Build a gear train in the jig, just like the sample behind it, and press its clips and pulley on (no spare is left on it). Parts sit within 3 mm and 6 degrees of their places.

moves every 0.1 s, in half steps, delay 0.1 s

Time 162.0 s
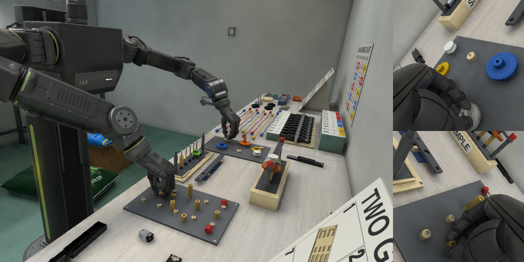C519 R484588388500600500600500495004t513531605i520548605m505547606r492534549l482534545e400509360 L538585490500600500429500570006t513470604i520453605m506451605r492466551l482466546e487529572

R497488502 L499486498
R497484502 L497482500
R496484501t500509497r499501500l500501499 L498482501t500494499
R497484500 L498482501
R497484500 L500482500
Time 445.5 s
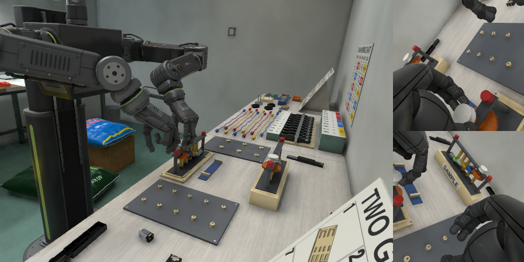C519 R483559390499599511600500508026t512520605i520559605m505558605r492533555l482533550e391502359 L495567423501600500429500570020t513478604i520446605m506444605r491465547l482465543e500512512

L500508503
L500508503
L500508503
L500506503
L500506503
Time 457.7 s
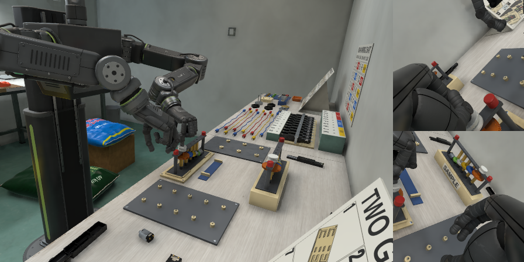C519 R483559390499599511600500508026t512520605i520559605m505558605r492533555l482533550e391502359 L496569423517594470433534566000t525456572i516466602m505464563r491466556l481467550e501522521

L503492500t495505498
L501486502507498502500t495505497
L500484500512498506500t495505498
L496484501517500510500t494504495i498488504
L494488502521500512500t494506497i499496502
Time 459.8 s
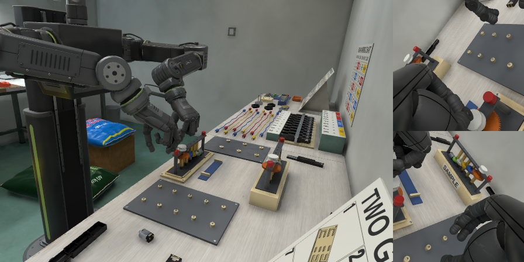C519 R483559390499599511600500508026t512520605i520559605m505558605r492533555l482533550e391501359 L495565423500600501429499571000t522462571i515464603m505464563r491466556l481467550e500511512

Lt498500497i500499500
L499500506t499500498
hold
hold
L500498503
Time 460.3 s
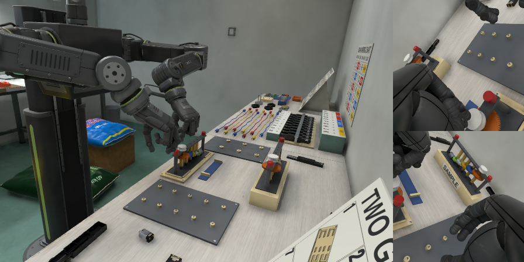C519 R483559390499599511600500508026t512520605i520559605m505558605r492533555l482533550e391501359 L495565423500600501429499571000t518464569i515464603m505464563r491466556l481467550e500511512

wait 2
Lt500499500i499496501
Lt499500513i499488504m500499510
Lt497514530i500466505m499490527
Lt495538534i501455502m499467539l501500500
Lt496542522i504464499m500450531
Lt498532506i505480498m501457515
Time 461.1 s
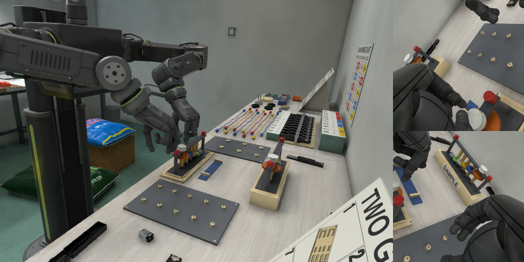C519 R483559390499599511600500508026t512520605i520559605m505558605r492533555l482533550e391501359 L495565423500600501429499571019t515476598i515436609m504454591r491466556l481467550e500511512

Lt499516498i504488497m502480502
Lm501492499
hold
hold
L497502502t500496501i500501500m500501500
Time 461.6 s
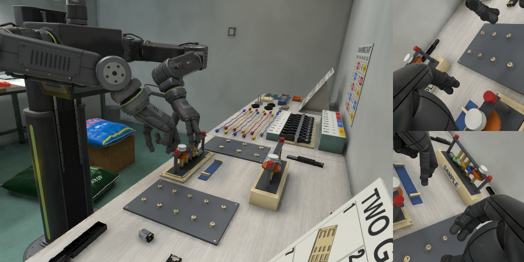C519 R483559390499599511600500508026t512520605i520559605m505558605r492533555l482533550e391501359 L495565423500600501429499571081t513510603i520411604m505412605r491466556l482467550e500511512

L495506504t500490501i500507501m500508500
L495510504t500485501i500512501m500512500
L497512502t500488500i500513500m500512500
L497512502t500489500i500511500m500512500
L500512503t500488500i500511500m500512500
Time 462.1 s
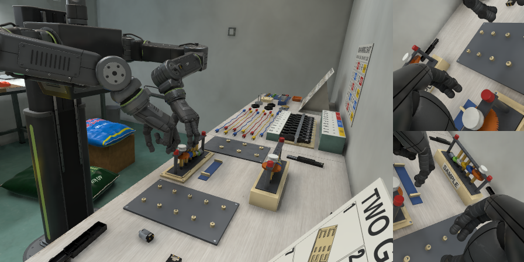C519 R483559390499599511600500508026t512520605i520559605m505558605r492533555l482533550e391501359 L495567423500600501429499571061t513496605i520423605m505422605r491466556l482467550e500512512

L500512503t500493500i500511500m500512500
L500512503t500494500i500505500m500505500
L498510504t500501500
L498510504t500495500i500501500m500501500r500500499l500500499
L498510504t500499500i500502500m500502500r501500500l501500500
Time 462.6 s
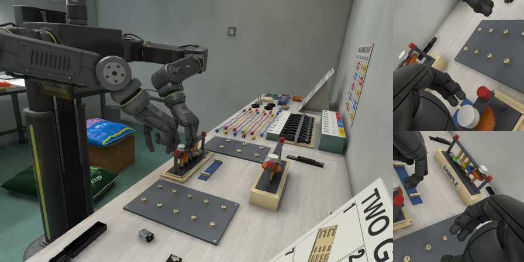C519 R483559390499599511600500508026t512520605i520559605m505558605r492533555l482533550e391501359 L495569423500600501429499571038t513486605i520435605m505435605r491466556l482467550e500514512

L500508503t500497500
Lt500493498i500505499m500505499r500500498l500500499
Lt500500499i500501500m500501500r499500500l500500501
Lt500502500l500500501
Lt500498501i500504501m500504501r500500501l500500501
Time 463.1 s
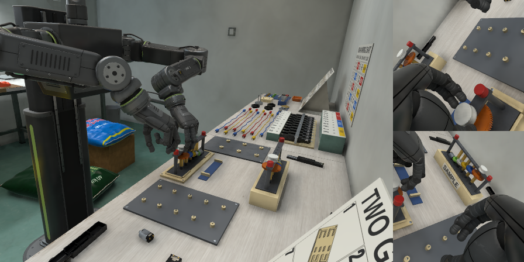C519 R483559390499599511600500508026t512520605i520559605m505558605r492533555l482533550e391501359 L495571423500600501429499571029t513480604i520439605m505439605r492466554l482467549e500514512

Lt500497501i500505500
Lt500496500i500506500m500505500
Lt500495500i500507500m500506500
Lt500495500m500506500
Lt500499500i500502500m500501500
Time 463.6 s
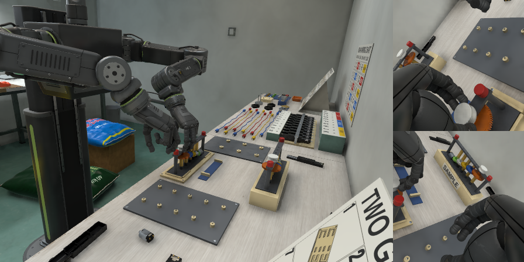C519 R483559390499599511600500508026t512520605i520559605m505558605r492533555l482533550e391501359 L495571423500600501429499571023t513479605i520444606m505444606r492466555l482467550e500514512

Lt500494498i500503498m500502498r500500499l500500499
Lt501491497i499504498m500503497r500500497l501500498
Lm500503498
Lt501491498i499505499m500505499l501500498
Lr500500498l500500498
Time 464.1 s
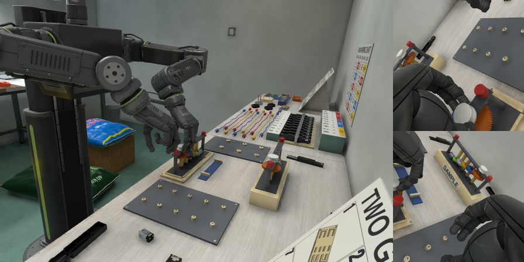C519 R483559390499599511600500508026t512520605i520559605m505558605r492533555l482533550e391501359 L495571423500600501429499571021t513478604i520445605m505445605r492466553l482467549e500515512

Lr500500498l500500498
hold
Lr500500498l500500498
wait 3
Lr500499499l500499499
L498496501
hold
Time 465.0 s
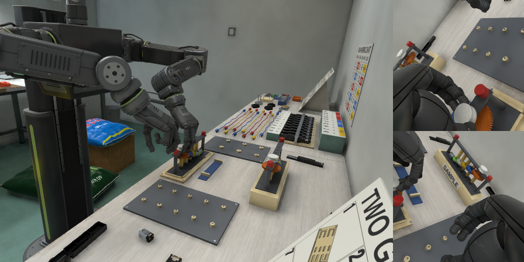C519 R483559390499599511600500508026t512520605i520559605m505558605r492533555l482533550e391501359 L495571423500600501429499571020t513478604i520445605m505445606r492466549l482467545e500514512

hold
Lr500499499l500499499
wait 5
L498498504
hold
L498496504
hold
L498494504
hold
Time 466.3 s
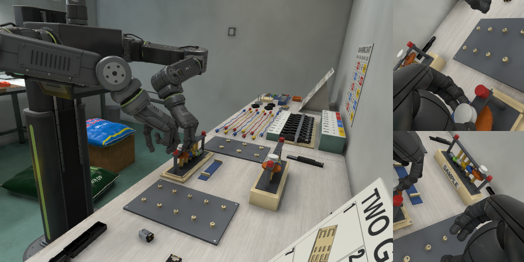C519 R483559390499599511600500508026t512520605i520559605m505558605r492533555l482533550e391501359 L495570423500600501429499571020t513478604i520445606m505445606r492465548l482465543e500514512

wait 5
L500500503
hold
L500502503
hold
hold
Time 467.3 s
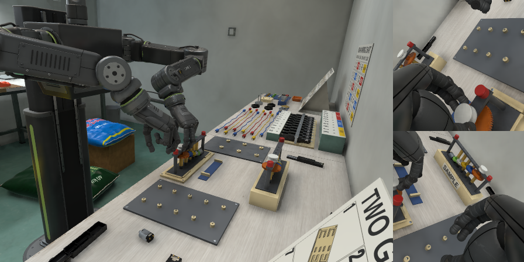C519 R483559390499599511600500508026t512520605i520559605m505558605r492533555l482533550e391501359 L495570423500600501429499571020t513478604i520445606m505445606r492465548l482465543e500514512

L500502503
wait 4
Lt500496499i500503499m500502499
Lt500501500i500501500m500501500
Li500499500m500499500
Lt500501500i500498500m500498500
Lt500502500i500497500m500497500
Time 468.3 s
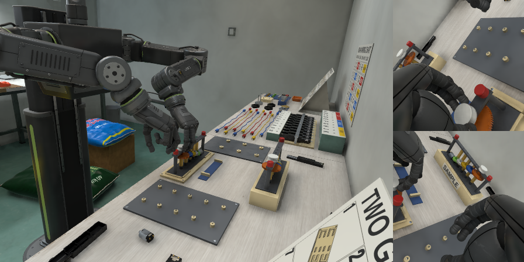C519 R483559390499599511600500508026t512520605i520559605m505558605r492533555l482533550e391501359 L495571423500600501429499571023t513480604i520444606m506444606r492465548l482465543e500515512

Lt500503500i500497500m500497500
Lt500508500i500491500m500491500r500501502l500500501
Lt500506500r500502503l500500503
Lr500501505
Ll501502504
Lr500500504l500501503
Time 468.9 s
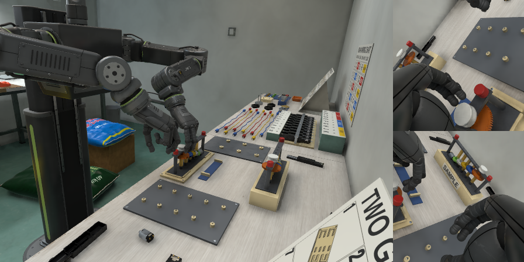C519 R483559390499599511600500508026t512520605i520559605m505558605r492533555l482533550e391501359 L495571423500600501429499571039t513487604i520435606m506435606r492467551l481465546e500515512

Ll500501503
hold
Ll501501501
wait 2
L500494503
R498498504499500498500 L500488503
R496496505 L498478501e500482497
